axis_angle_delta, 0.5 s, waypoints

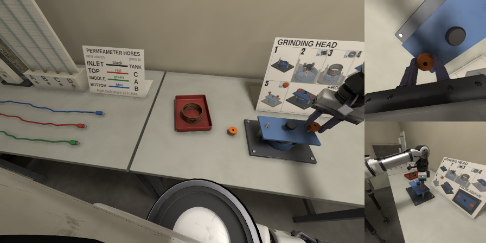R 642 -323 110, 0 0 -100, 33 94 0, 32. Base. Camera 242 22 490, 59 18 -78, 29 -96 0

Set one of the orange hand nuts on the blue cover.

position: -0.1 -0.2 -0.9; rotation: 0.00 0.00 -1.00 15.2; gripper: 0.0
base: 0.0 0.0 0.0
